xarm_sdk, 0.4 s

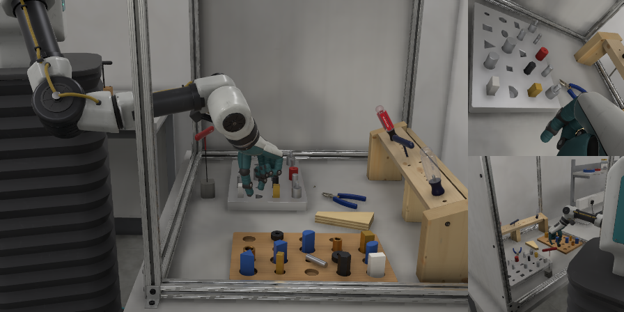R 458 -383 876, 1 2 -100, 79 62 2, 12, tips 15 28 124, 15 66 125, 6 43 74, -9 41 66, -21 39 59. Base. Camera 170 -1442 1315, 21 92 -32, 97 -22 -1
arm.set_servo_cartesian([457.7, -383.4, 876.0, 178.9, -0.8, 128.2])
arm.set_gripper_position(106)
arm.move_thumb(15.0, 27.8, 124.2)
arm.move_index(14.9, 66.2, 125.3)
arm.move_middle(5.8, 43.2, 73.8)
arm.move_ring(-9.5, 40.6, 65.5)
arm.move_little(-21.4, 39.2, 59.1)
base.move(0.0, 0.0, 0.0)

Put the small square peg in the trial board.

arm.set_servo_cartesian([454.6, -436.5, 875.4, 179.5, -0.8, 111.5])
arm.set_gripper_position(108)
arm.move_thumb(15.1, 27.3, 124.6)
arm.move_index(14.6, 65.7, 125.2)
arm.move_middle(5.7, 43.3, 74.0)
arm.move_ring(-9.5, 40.6, 65.7)
arm.move_little(-21.1, 40.0, 58.3)
base.move(-0.2, -0.1, 0.0)
